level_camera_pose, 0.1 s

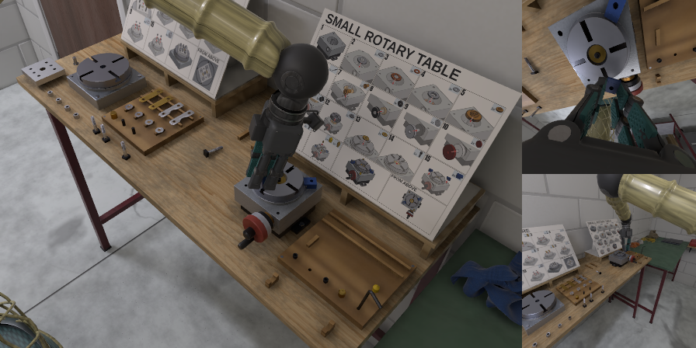R 3 643 626, -26 97 -4, 15 0 -99, 20. Base. Camera 1650, 0 71 70, 100 0 0
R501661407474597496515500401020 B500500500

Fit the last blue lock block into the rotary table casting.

R496661411474597498508500400000
